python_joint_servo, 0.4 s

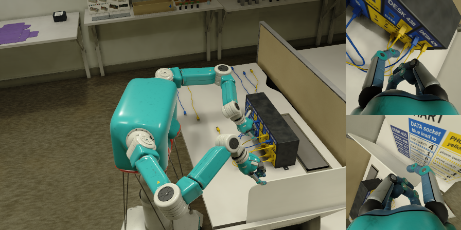R joints 64 78 -38 118 -112 82 53, 531 -336 1024, 64 0 -77, -77 0 -64, 0, tips 0 17 96, 19 0 123, 0 -16 69, -18 0 123. L joints 83 38 -76 108 50 -91 -84, 525 112 871, 57 13 -81, 80 12 58, 0, tips 0 -18 96, 19 0 123, 0 16 68, -19 0 122. Torso joints 359. Base. Camera 393 -1317 2014, -16 80 -58, 99 14 -7
right.servo_j([1.125, 1.361, -0.655, 2.054, -1.953, 1.436, 0.931])
right.gripper.move(0.000)
right.move_thumb(0.000, 0.017, 0.096)
right.move_index(0.019, 0.000, 0.123)
right.move_middle(0.000, -0.016, 0.069)
right.move_ring(-0.018, 0.000, 0.123)
left.servo_j([1.453, 0.669, -1.331, 1.880, 0.870, -1.594, -1.458])
left.gripper.move(0.000)
left.move_thumb(0.000, -0.018, 0.096)
left.move_index(0.019, 0.000, 0.123)
left.move_middle(0.000, 0.016, 0.068)
left.move_ring(-0.019, 0.000, 0.122)
torso.move(0.359)
base.move(0.000, 0.000, 0.000)

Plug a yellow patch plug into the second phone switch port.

right.servo_j([1.124, 1.361, -0.656, 2.055, -1.954, 1.436, 0.932])
right.move_thumb(0.000, 0.024, 0.085)
right.move_index(0.018, 0.000, 0.123)
right.move_middle(0.000, -0.017, 0.076)
left.servo_j([1.342, 1.016, -1.378, 2.256, 0.658, -1.273, -1.685])
left.move_thumb(0.000, -0.023, 0.085)
left.move_index(0.018, 0.000, 0.123)
left.move_middle(0.000, 0.016, 0.076)
left.move_ring(-0.019, 0.000, 0.123)
